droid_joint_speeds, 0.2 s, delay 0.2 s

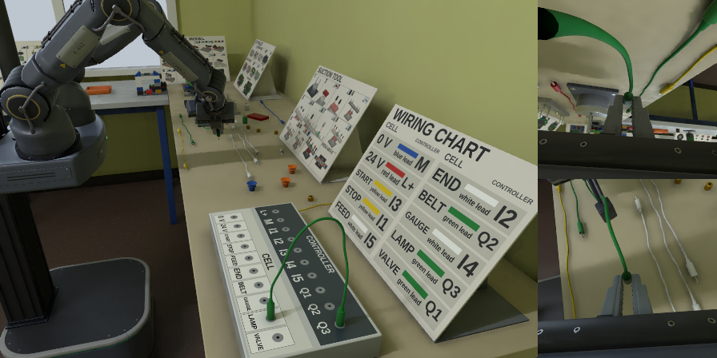R joints 5 46 6 94 25 36 -101, 532 -64 881, 12 63 -77, 98 -19 0, 11. L joints -8 64 9 83 -67 86 -25, 497 219 837, -11 71 -69, -99 -16 0, 11. Torso joints 505. Base. Camera 379 -1270 1267, 23 88 -42, 97 -26 0

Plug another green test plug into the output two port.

[-0.12, -0.26, 0.00, 0.39, 0.24, -0.50, 0.34, 1.00, 0.05, -0.14, 0.28, -0.25, 0.28, -0.11, -0.30, 1.00, 0.000, 0.000, 0.000, 0.00]
